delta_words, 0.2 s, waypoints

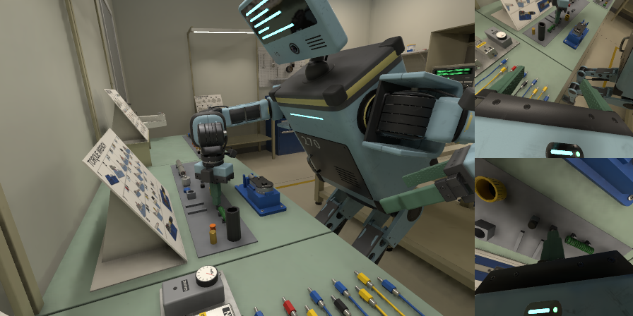R -84 337 681, 0 100 0, 88 0 -47, 0. L 253 173 351, -57 58 59, 72 0 69, 110. Base. Camera 368, -2 28 96, 100 6 0

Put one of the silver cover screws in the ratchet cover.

R up 3 tipaway 0 open 14 L right 0 B500500500
